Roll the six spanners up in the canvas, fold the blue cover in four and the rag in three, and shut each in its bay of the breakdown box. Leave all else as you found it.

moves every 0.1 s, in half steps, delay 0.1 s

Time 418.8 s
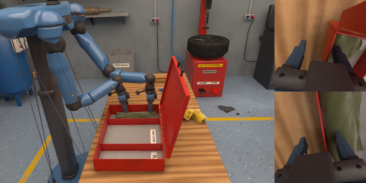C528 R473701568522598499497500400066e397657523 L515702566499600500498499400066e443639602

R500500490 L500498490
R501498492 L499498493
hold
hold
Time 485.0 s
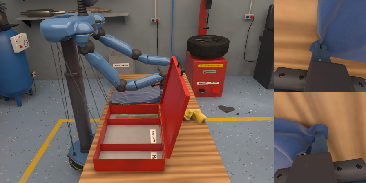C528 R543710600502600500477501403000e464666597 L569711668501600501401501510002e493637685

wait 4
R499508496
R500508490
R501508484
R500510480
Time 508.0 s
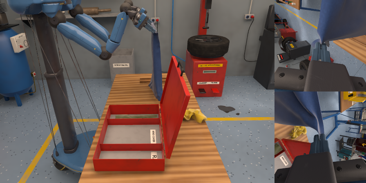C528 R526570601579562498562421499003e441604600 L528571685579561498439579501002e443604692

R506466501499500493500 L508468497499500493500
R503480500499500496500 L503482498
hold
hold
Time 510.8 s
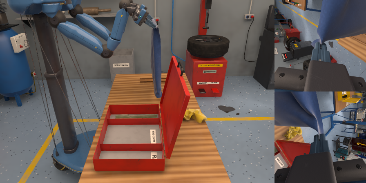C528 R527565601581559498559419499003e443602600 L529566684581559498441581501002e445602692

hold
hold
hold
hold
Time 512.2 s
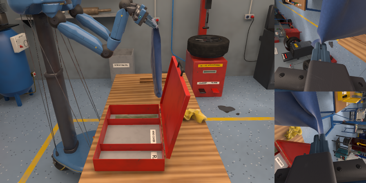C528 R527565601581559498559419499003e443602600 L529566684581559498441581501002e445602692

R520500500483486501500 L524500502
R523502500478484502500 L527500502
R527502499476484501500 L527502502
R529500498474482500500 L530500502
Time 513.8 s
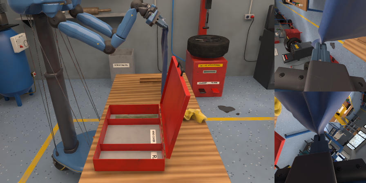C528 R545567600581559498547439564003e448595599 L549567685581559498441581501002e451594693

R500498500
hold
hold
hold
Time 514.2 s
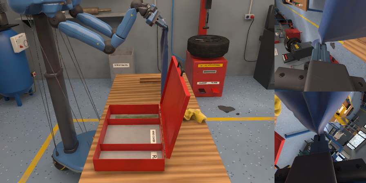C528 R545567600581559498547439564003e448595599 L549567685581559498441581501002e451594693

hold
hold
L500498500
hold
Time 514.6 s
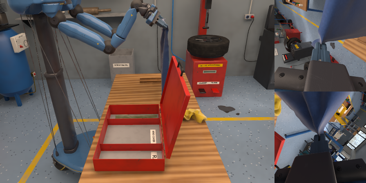C528 R545567600581559498547439564003e448595599 L549567685581559498441581501002e451594693

hold
hold
hold
hold
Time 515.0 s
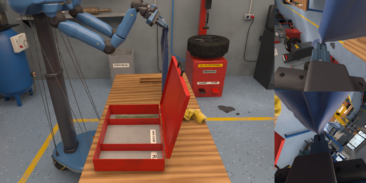C528 R545567600581559498547439564003e448595599 L549567685581559498441581501002e451594693

hold
hold
hold
hold
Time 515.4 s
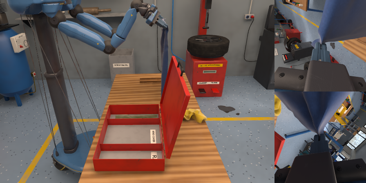C528 R545567600581559498547439564003e448595599 L549567685581559498441581501002e451594693

hold
hold
hold
hold
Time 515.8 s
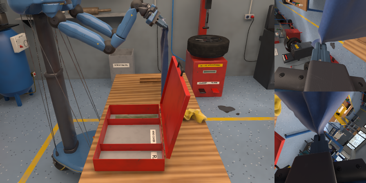C528 R545567600581559498547439564003e448595599 L549567685581559498441581501002e451594693

hold
hold
hold
hold
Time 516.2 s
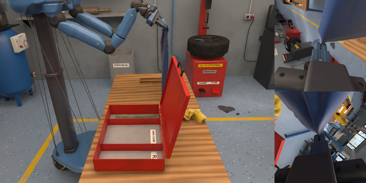C528 R545567600581559498547439564003e448595599 L549567685581559498441581501002e451594693

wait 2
R494504499 L492504499
R487510500 L483512498
R480514500500500503500 L476518498501500502500
R473518501 L472520499
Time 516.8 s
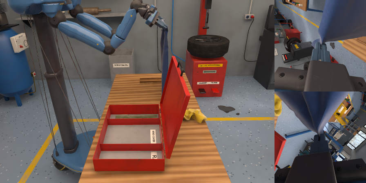C528 R544568600581559498547439564003e447596599 L547568685581559498441581501002e450596693

R467524500500500503500 L466524499500500503500
R463526501 L460528498
R460528501500500503500 L457534500500500503500
R456534502501500504500 L454538503
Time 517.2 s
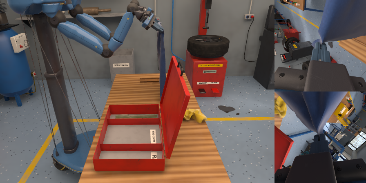C528 R537573600579561498548440564003e443602599 L540574684580560498440580501002e445602693

R451538502 L450538504500500503500
R450542504500500503500 L445540505501500504500
R442542504500500503500 L440544504501500504500
R434544503501500504500 L434548503
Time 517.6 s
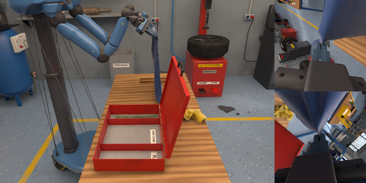C528 R525583601578563498549441564003e432613599 L527584685578562499438578501002e434614694

R427552504499500506500 L428552502500500503500
R424556503 L428554502499500506500
R426558502501500504500 L428556502
R428558502502500506500 L429556500501500504500
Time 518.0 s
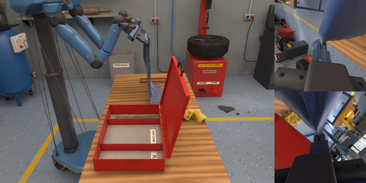C528 R509594601576565498551442564002e417624599 L512596686577564498436577501002e419625695

R428558502501500507500 L429558500501500507500
R426558502501502507500 L428562502501500507500
R426560502503504508500 L427562504502500509500
R427562501505504509500 L424558503500500510500
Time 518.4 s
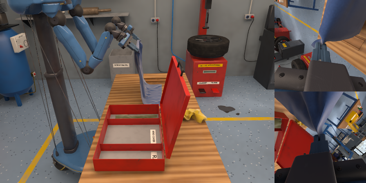C528 R495606602573568498554444563002e404631598 L498608686574567499433574501002e406631697

R427564501506504511500 L424558503500500510500
R426566502506506511500 L426560502500500510500
R427564504506506511500 L427562501500500510500
R430564504506506511500 L427564501501500512500
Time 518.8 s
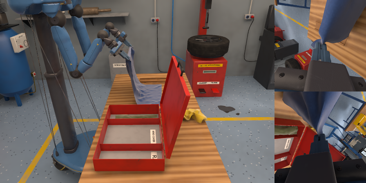C528 R478620602568573498560445558002e383636597 L481621686569572499428569501002e386636700

R432566504507508512500 L427568501500500513500
R432570504508508514500 L428570502500500513500
R430572504508510514500 L430572504501500514500
R430570504508510514500 L431572506501500514500
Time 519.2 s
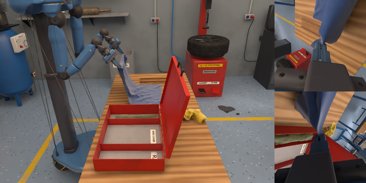C528 R461637603560580499569449551002e357636593 L462638686561579499421561502002e360636707

R436564502507508512500 L437564504500500513500
R446554502506508511500 L447554501500500513500
R458544502505508509500 L460544501500500510500
R470534501505506506500 L470532501501500507500
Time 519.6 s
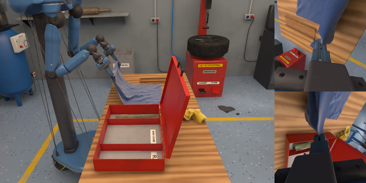C528 R447651603553585499577453543002e343632589 L449652687553585499416553502002e347632713

R484520499 L484516499
hold
hold
hold
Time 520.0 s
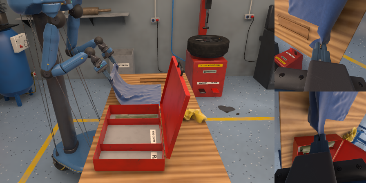C528 R444655603551586499579453541002e340631589 L446655687552586500414552502002e345631714

hold
hold
hold
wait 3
B504500500
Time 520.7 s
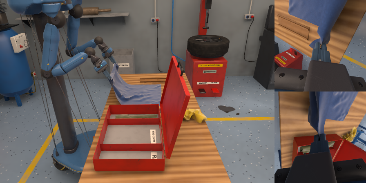C528 R444654603551586499579453541002e340631589 L446655687552586500414552502002e345631714

B511500500
B519500500
B527500499
B533500499
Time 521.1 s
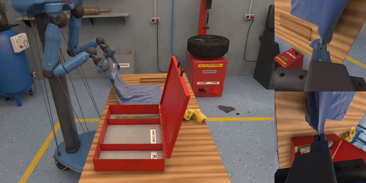C528 R449654603552586499578453541002e344631589 L451655687552585500415552502002e350631714

B536500500
B537500500
B536500499
B534500499
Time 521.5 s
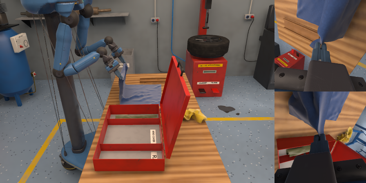C528 R467655602551586499579454541002e360631588 L469655686551586499414551502002e366631713

L496498501 B530500500
B524500500
B516500499
B507500499
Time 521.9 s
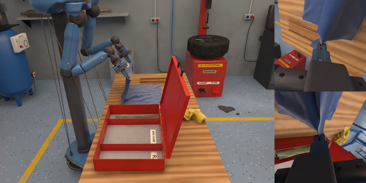C528 R479655602551586499579454540002e373631588 L482655686551586499414551502002e379631713

hold
hold
hold
hold
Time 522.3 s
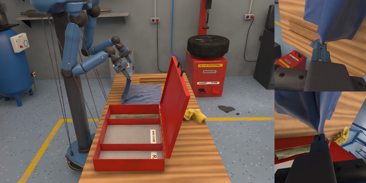C528 R478654602552586499579453540002e375631588 L481655685552586499414552502002e381631713

hold
hold
R524512499499498506500 L527510499499500506500
R546522497497494512500 L552518498500500510500
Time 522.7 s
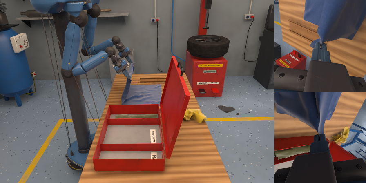C528 R480655602551586499579454541002e375631588 L483656685551586499414551502002e381631713

R562534495496492518500 L571530500501500517500
R572542492498492520500 L585540502500500520500
R578548490496492521500 L593546499500500520500
R578550493496490521500 L590550496502500522500
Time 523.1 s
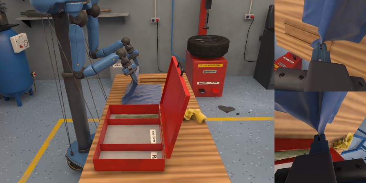C528 R494663600539592500582466546002e393636593 L499663685540592499408540502002e400636704

R572552492498490520500 L585554495502500522500
R567556491498490520500 L581558493502500519500
R564560491498490520500 L576560494501500517500
R559562492496490518500 L571560493501500517500
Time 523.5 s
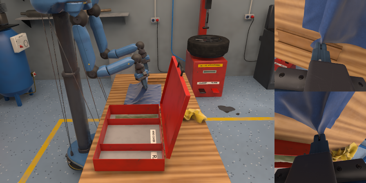C528 R511676599523597500582480553003e416636595 L519676684524597500403524503002e425636699

R555560493498490517500 L565560495501500517500
R549556492499492516500 L556558497501498514500
R538548493499494511500 L542550498501498512500
R526542498499494508500 L529542498502500509500
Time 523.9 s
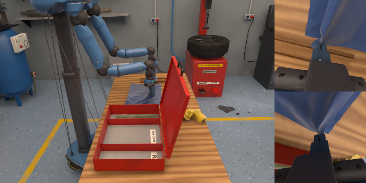C528 R524690597509600501580492560003e438631595 L533691683510600501401510502002e448628696

R519536498499496508500 L522534498501500507500
R515530496499496506500 L518530496499500506500
R512524499500496503500 L513524497501500504500
R507518499500498503500 L510518500
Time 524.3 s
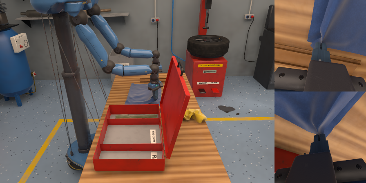C528 R527697597504600501578496562003e444628595 L537697682505600500400505502002e456624695

R503512500 L506512501500500500500
R500508500498500501500 L501506502500500500500
hold
L498500501
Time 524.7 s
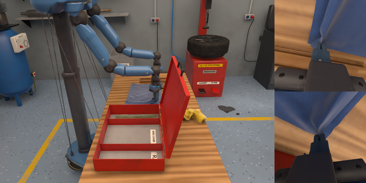C528 R528699597503600501578497562003e447627595 L538700682504600501400504502002e459622694

hold
hold
hold
R506510498 L506510501501500502500
R510520497500500503500 L510520503500502503500
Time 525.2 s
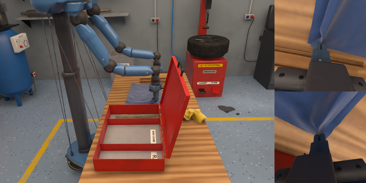C528 R528699597503600501578497562003e447627595 L538700682504600501400504502002e459622694

R513526497 L511526504500504503500
R516530498500500503500 L512530506
R513528497 L511526504501502502500
R509522495500498503500 L507520502501502502500
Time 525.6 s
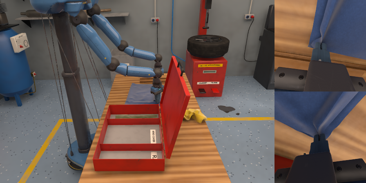C528 R532706597501600501578499562003e455623595 L541706683502600500400502504002e468616693

R505516496 L502514503501502502500
R500510497 L500510503
hold
R499502498 L498508504
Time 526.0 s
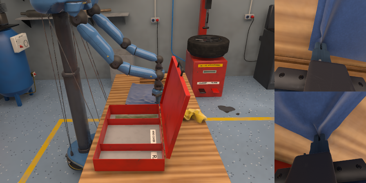C528 R532709597500600501578500563003e458620595 L542708683501600501400501506002e471613693

R502502499498500501500 L498508504501500502500
R502502499
hold
hold
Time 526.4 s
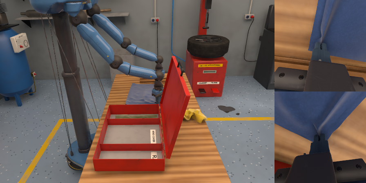C528 R532709597499600501578500562003e458620595 L542708683501600501400500506002e471612693

R499500498500500500514 L496508505500500500510
R499500498500500500511
hold
R502502499 L498508504503500500500
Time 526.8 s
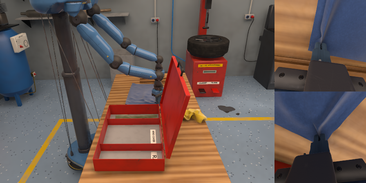C528 R532709596500600501578499562004e458621595 L542708683501600500400501506002e471613693

hold
hold
R500498500499500498516 L500498500500500500514
hold
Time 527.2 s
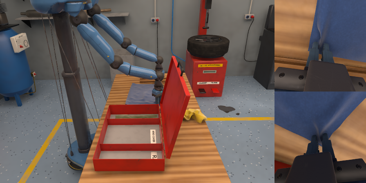C528 R533709596499600501578500562014e458621595 L542710683500600501400500506019e472612693

R498498501
R498498501
hold
hold
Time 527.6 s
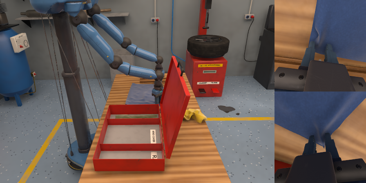C528 R532709596500600500578500562030e458621595 L541709683500600501400500506026e472612693

R500500500500500500511 L500498500500500500508
R500496500 L500496500
R500490500 L499490498500500500512
R498478501500506500500 L499476498
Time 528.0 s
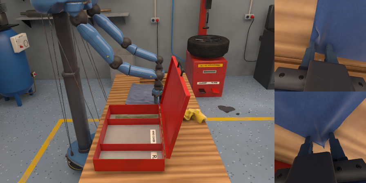C528 R533709596500600500578500562041e458621595 L542709683500600501400500506033e472612693

R497464502500514500507 L499460498500500500506
R494450505500522500500 L497444500
R488442504501526502505 L490434500500500500509
R481432505501528502500 L482424496
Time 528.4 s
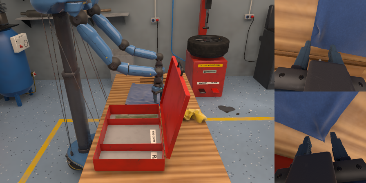C528 R532701597500600501584500554048e454623595 L542700683501600501400500506044e466617694

R474426505500532500506 L477420493500500500508
R466428509500534500500 L467418490
R460434511500534503505 L457422488501500502506
R454440516500532503500 L458434485
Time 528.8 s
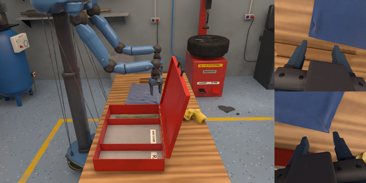C528 R526686598501600501595499533059e446628595 L536683682501600501400501506061e457624694

R451446518500532500504 L463450485500500503503
R452458520500530500500 L470464488
R458468520501524502500 L475476491
R467478516501518502500 L485488494500500500500
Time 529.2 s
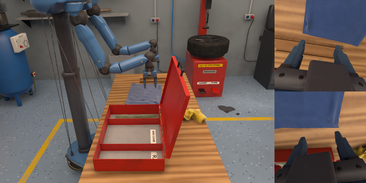C528 R516674602501600501600499509068e437631596 L528671679501600501400501506070e451627694

R477484513500514503500
R488492507500508503500
R497498502500502500506
hold
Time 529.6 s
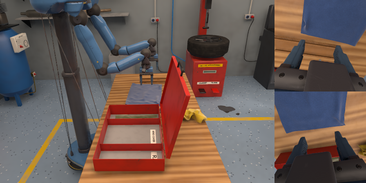C528 R511670605500600501600500498068e434633597 L526669678501600501400501506070e450627693

hold
R499500498500500500496
hold
hold
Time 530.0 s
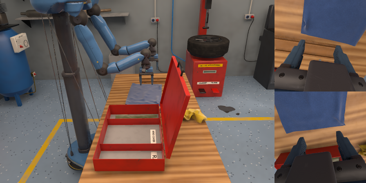C528 R510670605500600501600500498074e433633597 L527669678501600501400501506070e450627693

R500498500500500500507
hold
hold
R500500500
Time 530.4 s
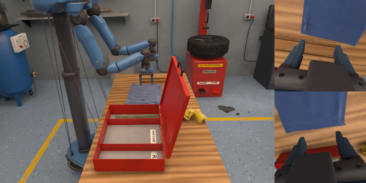C528 R510670605500600501600500498071e433633597 L527669678501600501400501506070e450627693

R501500502
R503500500 L503500500
hold
hold
hold
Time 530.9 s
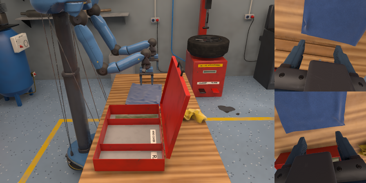C528 R511670605500600501600500498071e434632597 L527670678501600501400501506070e450627693

B500500497
B499498489
B496496477
L498498497 B494494465
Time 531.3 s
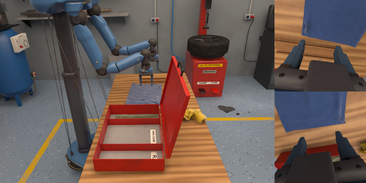C528 R510670602500600500600500495071e433632596 L527670674501600501400501508070e451627692

R496500495 B492493454
B490492445
B488491438
B488490432
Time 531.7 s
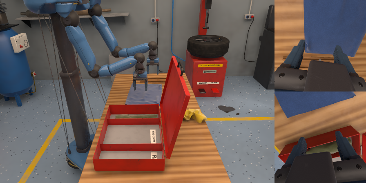C528 R497670580500600501598500480071e421632587 L525670649501600501403500523070e452627681

B487489427
B487489425
B487489426
B487489428
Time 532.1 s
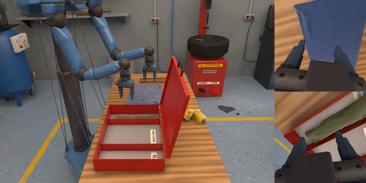C528 R469670550500600501590500456071e396633576 L514670610501600501412500547070e451627656

B487490432
B489491439
B491492447
B493494457
